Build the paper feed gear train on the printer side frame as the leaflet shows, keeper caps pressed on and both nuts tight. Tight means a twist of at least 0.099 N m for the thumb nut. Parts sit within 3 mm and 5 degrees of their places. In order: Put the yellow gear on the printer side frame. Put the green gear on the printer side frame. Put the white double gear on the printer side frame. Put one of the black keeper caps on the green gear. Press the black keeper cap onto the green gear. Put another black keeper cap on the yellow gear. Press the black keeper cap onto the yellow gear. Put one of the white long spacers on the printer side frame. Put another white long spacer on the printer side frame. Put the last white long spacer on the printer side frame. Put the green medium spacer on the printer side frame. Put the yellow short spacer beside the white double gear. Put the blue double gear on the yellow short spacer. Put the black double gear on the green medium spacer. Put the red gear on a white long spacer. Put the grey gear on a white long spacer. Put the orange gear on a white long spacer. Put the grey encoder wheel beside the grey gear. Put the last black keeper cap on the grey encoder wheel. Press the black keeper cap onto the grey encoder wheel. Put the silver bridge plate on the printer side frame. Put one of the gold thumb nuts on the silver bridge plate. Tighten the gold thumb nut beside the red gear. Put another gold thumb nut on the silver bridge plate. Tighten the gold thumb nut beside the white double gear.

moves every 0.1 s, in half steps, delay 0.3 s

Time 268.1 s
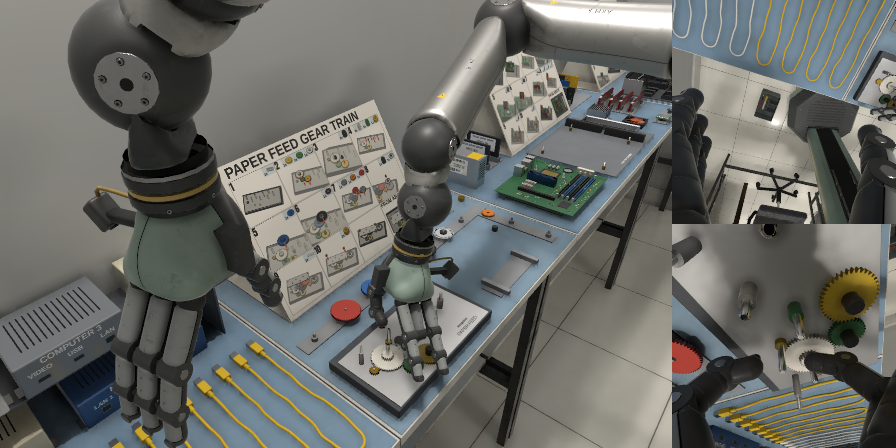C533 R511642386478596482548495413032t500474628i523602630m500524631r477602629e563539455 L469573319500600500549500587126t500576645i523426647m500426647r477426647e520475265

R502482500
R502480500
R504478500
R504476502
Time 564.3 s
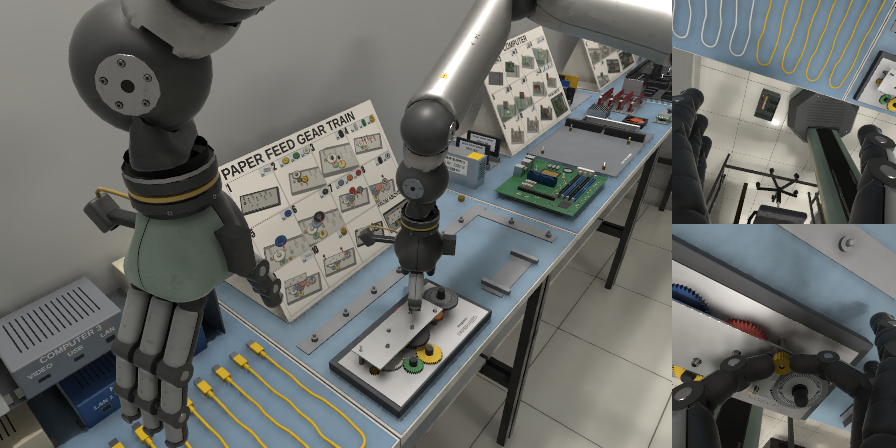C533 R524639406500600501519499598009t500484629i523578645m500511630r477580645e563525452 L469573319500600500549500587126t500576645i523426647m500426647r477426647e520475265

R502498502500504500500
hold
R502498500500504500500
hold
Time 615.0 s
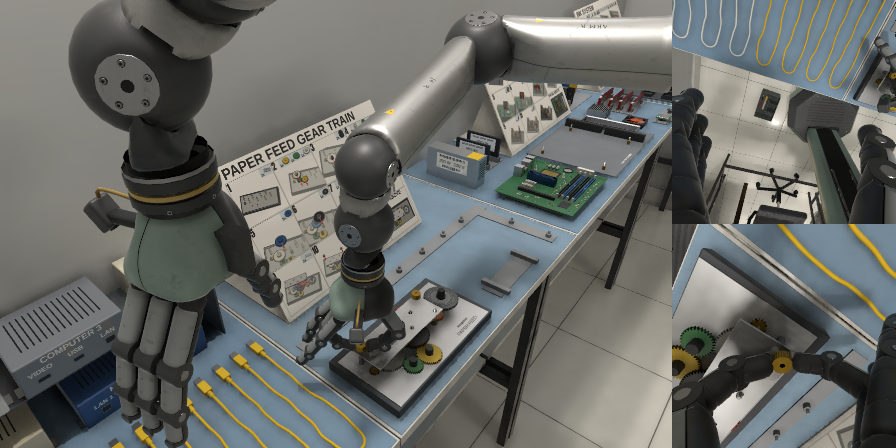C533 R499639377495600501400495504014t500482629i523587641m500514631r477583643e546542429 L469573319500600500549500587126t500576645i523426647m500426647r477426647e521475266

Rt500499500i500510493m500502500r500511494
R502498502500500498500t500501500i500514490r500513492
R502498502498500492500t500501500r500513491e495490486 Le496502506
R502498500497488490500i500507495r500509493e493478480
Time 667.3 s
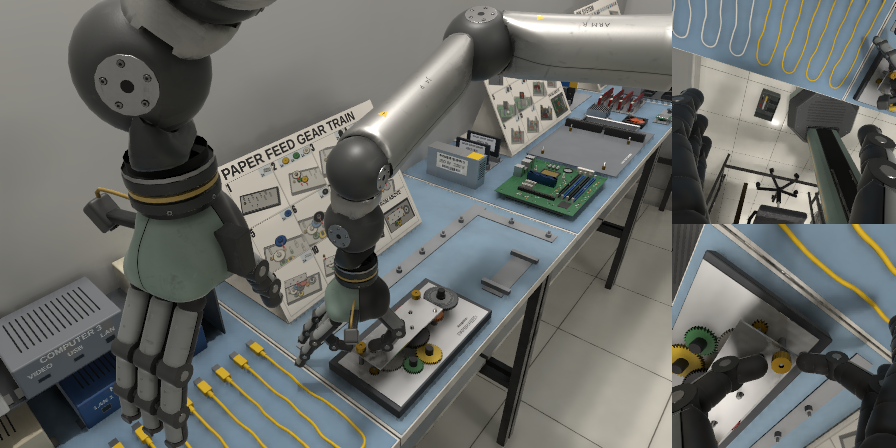C533 R499639377501600500400501504022t500478629i523594636m500518631r477594636e545540426 L469573319500600500549500587126t500576645i523426647m500426647r477426647e521476265

R504500500500432500500r500502498
R504498500500414500500r500503497e497474488
R504498500500404500500e497468486
R504498500500404500500i500501500e499470488
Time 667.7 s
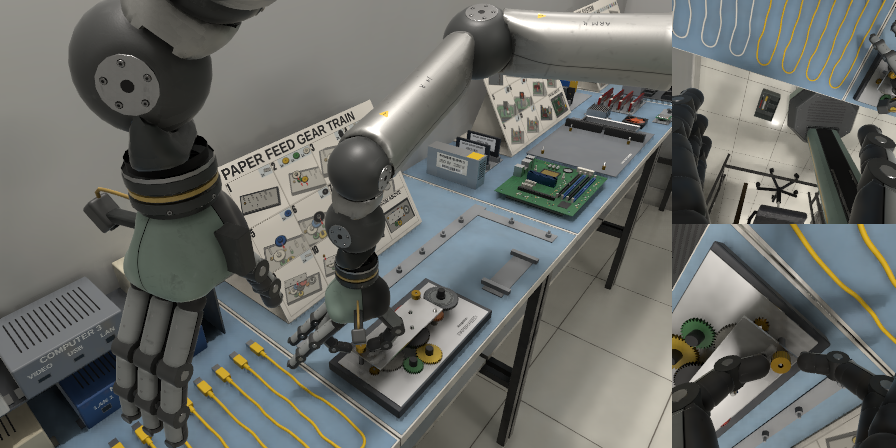C533 R499639377500600500402500482021t500480629i523601630m500518631r477600632e545538426 L469573319500600500549500587126t500576645i523426647m500426647r477426647e521476265

R502498500500402500500e499472484
R504496500500402500500e499470484
R504496502498402500500r500504496e499470484
R504500502498404500500e499472482
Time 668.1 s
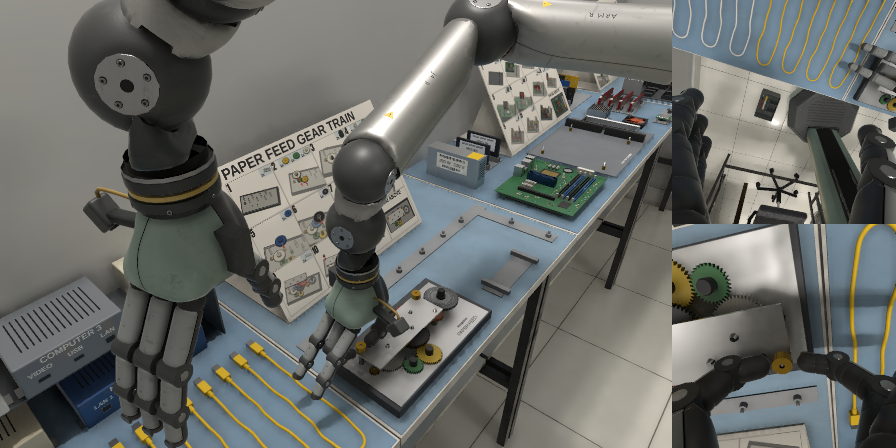C533 R499639377500600500430500428021t500480629i523602629m500518631r477600632e545533423 L469573319500600500549500587126t500576645i523426647m500426647r477426647e521476265

R504500500500404500500e499478482
R504498500500404502500e499492490
R504498502500404502500e500502500
R504498502500406500500e500500498
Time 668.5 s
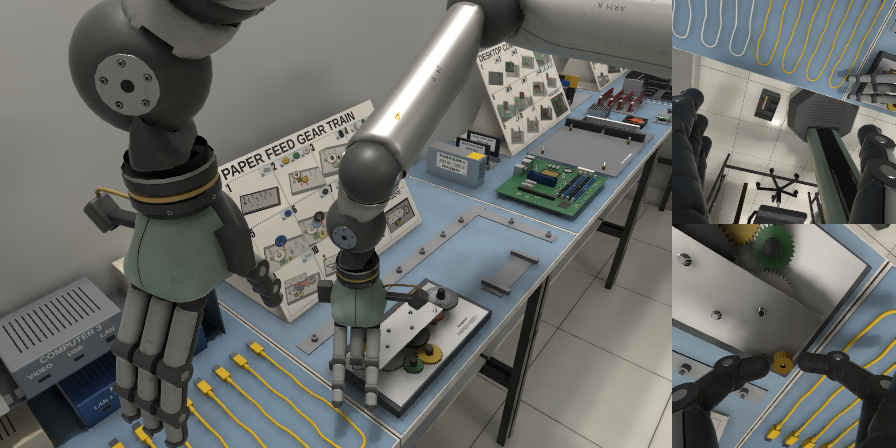C533 R499639377500600499497499400021t500480629i523603629m500518631r477600632e545526420 L469573319500600500549500587126t500576645i523426647m500426647r477426647e521475265

R504498502500422500500e500498496
R504498502500446500500e498508502
R502498502500472500500e498510504
R502498500500490500500
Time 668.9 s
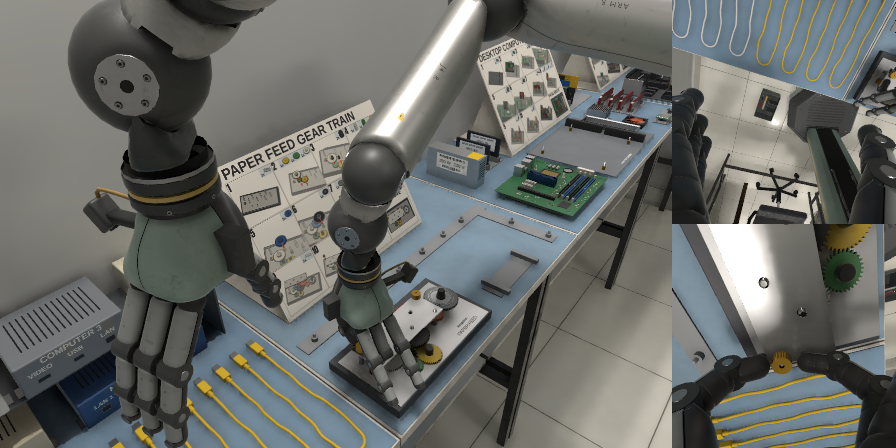C533 R499639377500600500569500427021t500480629i523603629m500518631r477600631e545524419 L469573319500600500549500587126t500576645i523426647m500426647r477426647e521476266

R504500500
hold
Rt500502500m500498500r500503498
Rt500505500m500495500
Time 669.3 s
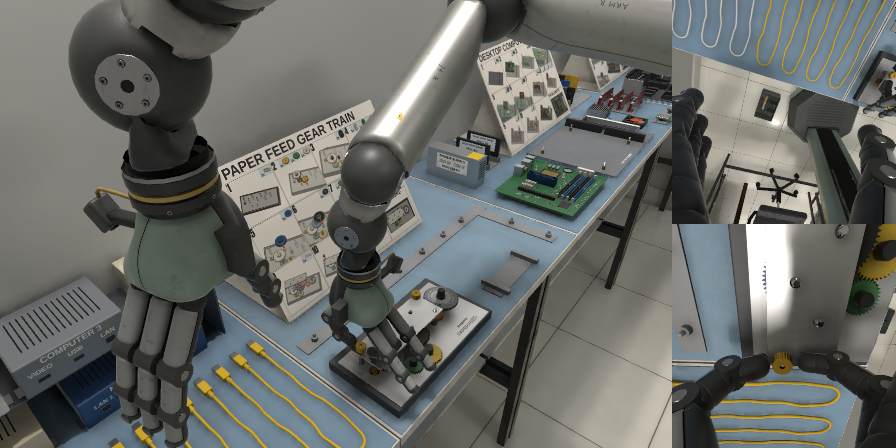C533 R499639377501600500581499442021t500480629i523603629m500518631r477600631e545525419 L469573319500600500549500587126t500576645i523426647m500426647r477426647e521476265

Rm500495500
Rt500504500m500495500
Rt500499500m500495500
Rm500495500
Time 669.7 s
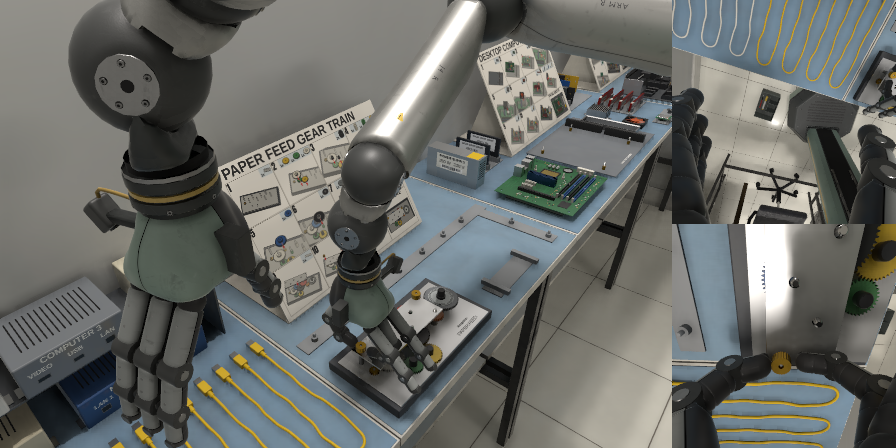C533 R499639377501600500581500442015t500482629i523603629m500515631r477602630e545525419 L469573319500600500549500587126t500576645i523426647m500426647r477426647e521475265

Rt500501498i500499501m500497498r500499501
Rt500503498i500496504m500497497r500494505
Ri500494505
Rt500505499i500494505m500496498r500494505
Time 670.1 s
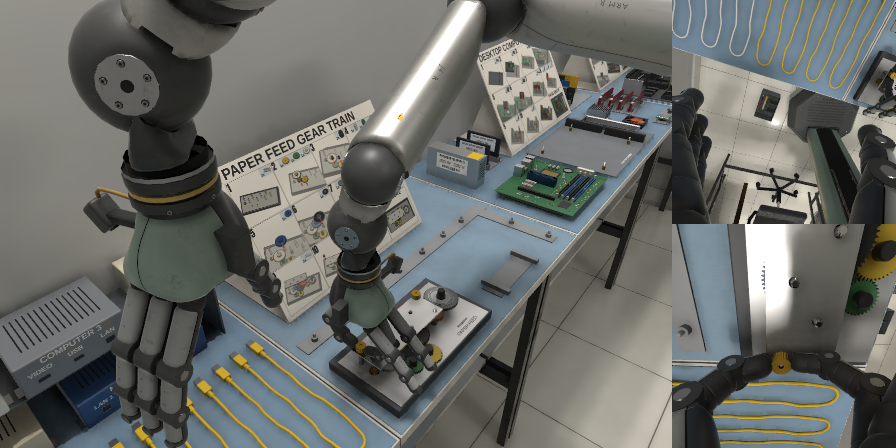C533 R500639377501600500581499442012t500481629i523603629m500511631r477602629e545525419 L469573319500600500549500587126t500576645i523426647m500426647r477426647e521475265

Rt500504499i500495504r500494505
Ri500494504r500494505
R502498500500504502500
R502498500500520500500i500496503r500499501
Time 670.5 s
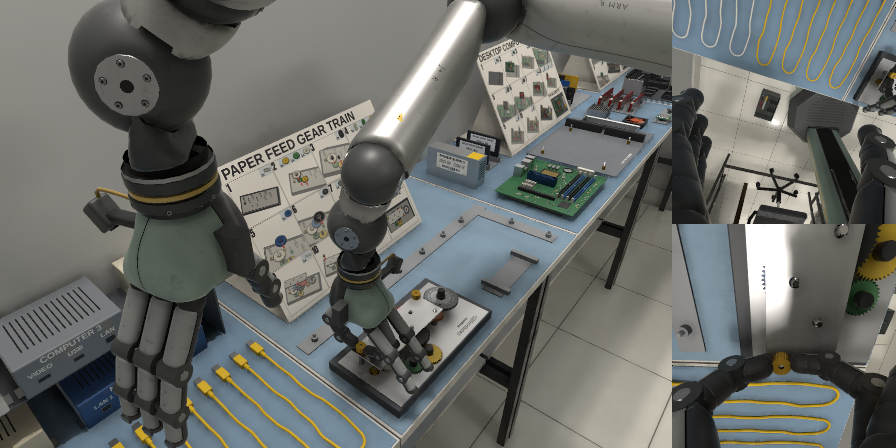C533 R499639377501600500581500441011t500483629i523596634m500512630r477596635e545525419 L468573319500600500549500587126t500576645i523426647m500426647r477426647e521476265

R504498500500542500500i500495503r500501499
R502498500500566500500
R502498500500586500500
R502498500500596500500
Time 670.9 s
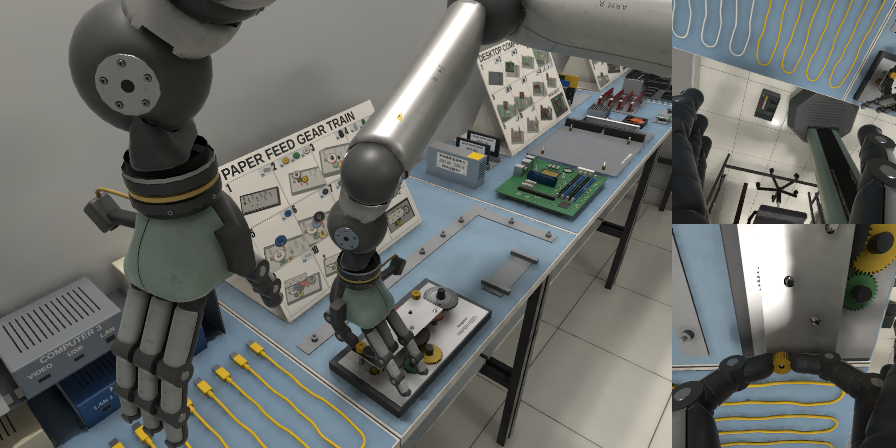C533 R499639377500600500571500429011t500483629i523591638m500512631r477593638e545527421 L469573319500600500549500587126t500576645i523426647m500426647r477426647e521475265

R502498500500596500500e501528512
R502498500500598500500e500526508
R502498500500598500500e500528508
R502498500500598500500e500530508
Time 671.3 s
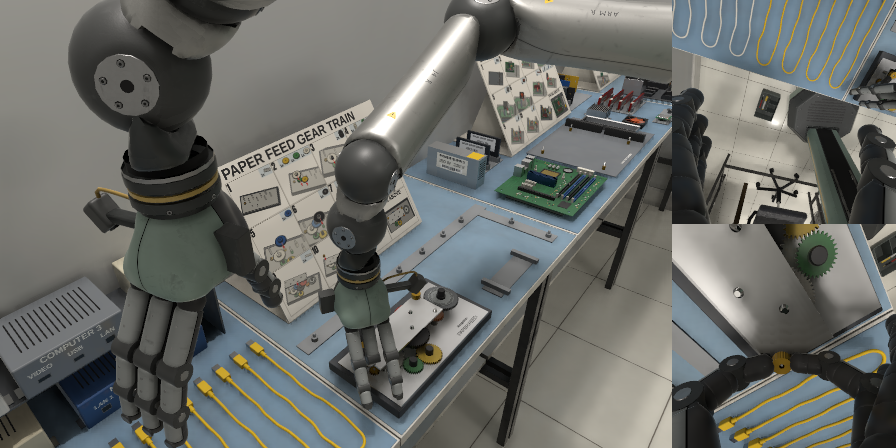C533 R499639376501600499511499401011t500483629i523587640m500512631r477590639e545533424 L469573319500600500549500587126t500576645i523426647m500426647r477426647e521476265

R502498502500596500500e500516502
R500498502500598500500e498508498
R500498502502598500500e498502496 Le492498504
R502498502502598500500e498502498
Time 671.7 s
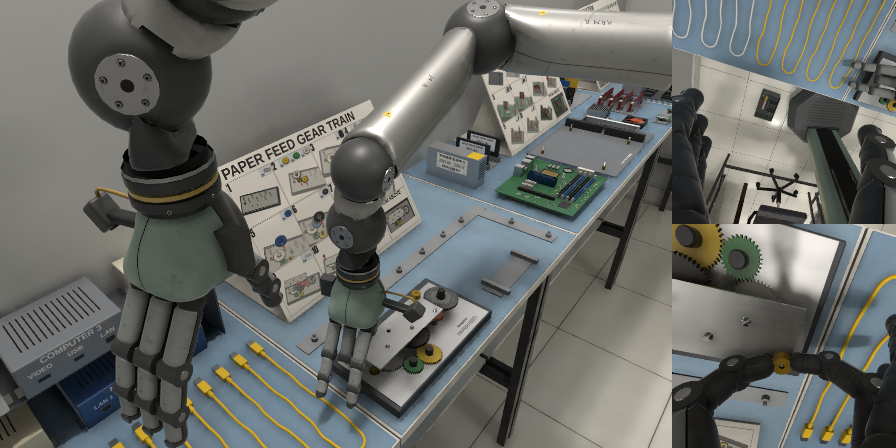C533 R499639376500600499450500414011t500483629i523587640m500512631r477590639e545537426 L468573319500600500549500587126t500576645i523426647m500426647r477426647e521476265

R504498502500594500500e500514504
R502496502500576500500e502516506 Le498500506
R502500502500556500500e500508498
R502498502500530500500e498498498
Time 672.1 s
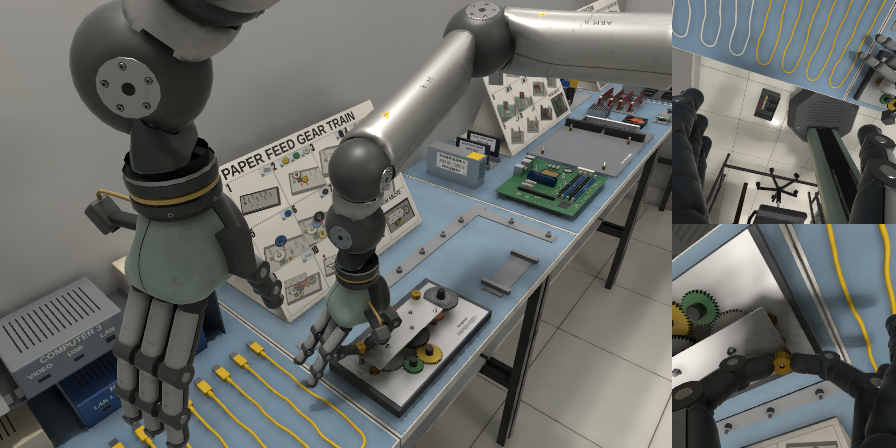C533 R499639377500600500403500477011t500483629i523587640m500512631r477590639e545539426 L468573319500600500549500587126t500576645i523426647m500426647r477426647e520475265

hold
hold
hold
Rt500502499i500499500m500497498r500503498
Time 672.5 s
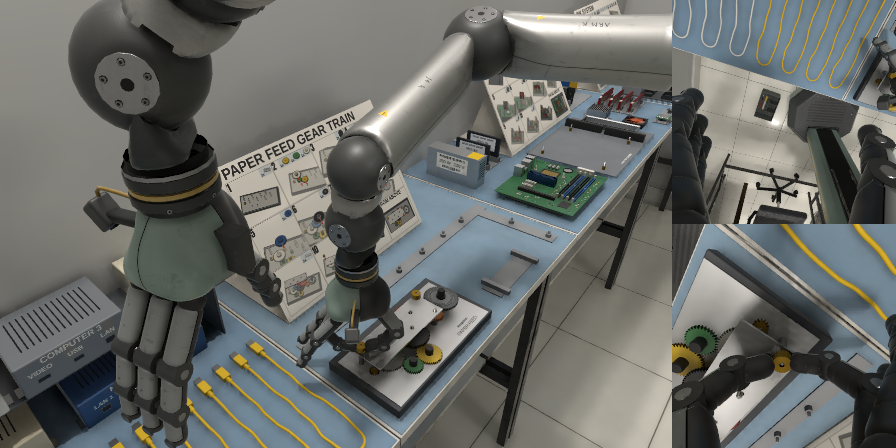C533 R499639377500600500400501503011t500483629i523587640m500512631r477590639e546540426 L469572319500600500549500587126t500576645i523426647m500426647r477426647e521475265

Rt500501500i500499500m500499500r500501499
Rt500499500i500501500m500501500r500501500
Ri500501500r500499501
Rt500499500m500501500
Rt500499500m500501500
